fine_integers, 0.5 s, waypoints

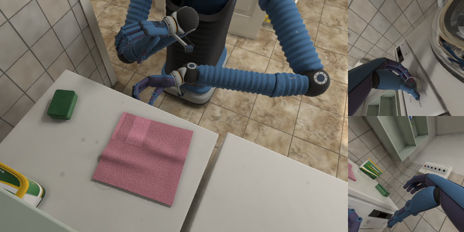R 707 -28 919, 67 -47 -57, 47 -33 82, 90, tips 15 -11 143, 23 94 142, 6 94 142, -10 94 138. L 792 55 776, 100 0 0, 0 99 -14, 44, tips 16 -11 144, 23 -70 142, 5 -71 142, -11 -66 137. Camera 1138 324 1508, -42 -18 -89, -42 91 2
70656,-2777,91902,19817,10344,5363,9022,1481,-1145,14340,2303,9351,14203,557,9403,14217,-1034,9427,13752,79245,5540,77571,-1112,15676,-1090,4424,1636,-1099,14414,2292,-6991,14184,527,-7057,14172,-1060,-6623,13742

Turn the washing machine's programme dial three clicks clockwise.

70647,-2811,91915,19817,10342,5364,9079,1494,-1167,14334,2301,9412,14187,555,9418,14219,-1032,9442,13752,78270,5284,77707,-1082,15680,-1135,4706,1717,-894,14404,2295,-7092,14188,567,-7180,14194,-1060,-6823,13742
